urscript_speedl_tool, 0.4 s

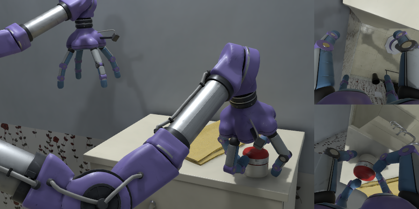R 226 378 784, 24 94 24, -69 0 72, 84, tips 0 -52 179, 34 0 132, 0 52 179, -34 0 132. L -249 245 1237, 3 100 -1, 57 -2 -82, 195, tips 0 110 179, 110 0 179, 0 -110 179, -110 0 179. Camera 404, -1 27 96, 100 3 0

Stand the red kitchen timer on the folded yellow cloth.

speedl(in_tool([0.000, 0.000, 0.000, 0.00, 0.00, 0.00]), a=5) # right
rq_move(173) # right
set_thumb([0.000, 0.037, 0.000]) # right
set_index([0.000, 0.000, 0.000]) # right
set_middle([0.000, -0.022, 0.003]) # right
set_ring([0.000, 0.000, 0.000]) # right
speedl(in_tool([0.000, 0.000, 0.000, 0.00, 0.00, 0.00]), a=5) # left
rq_move(0) # left
set_thumb([0.000, 0.000, 0.000]) # left
set_index([0.000, 0.000, 0.000]) # left
set_middle([0.000, 0.000, 0.000]) # left
set_ring([0.000, 0.000, 0.000]) # left
